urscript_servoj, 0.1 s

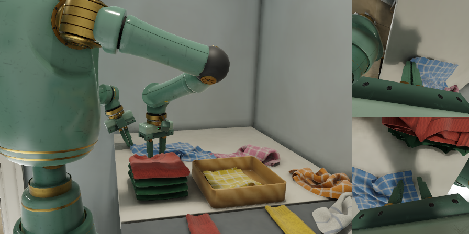R joints 77 31 -114 116 81 -78 27, 325 -109 833, 1 4 -100, -100 1 -1, 36. L joints 3 21 -38 122 43 -103 -30, 333 100 822, 31 -20 -93, 90 -24 35, 2. Torso joints 379. Base. Camera -233 -977 1222, 58 78 -24, 81 -59 1
servoj([1.3448, 0.5459, -1.9904, 2.0210, 1.4118, -1.3649, 0.4646]) # right
rq_move(171) # right
servoj([0.0461, 0.3669, -0.6657, 2.1354, 0.7490, -1.7944, -0.5164]) # left
rq_move(250) # left
set_torso([0.379])
set_base([0.000, 0.000, 0.0000])

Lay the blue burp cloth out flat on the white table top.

servoj([1.3382, 0.5459, -1.9908, 2.0138, 1.4056, -1.3601, 0.4594]) # right
rq_move(255) # left
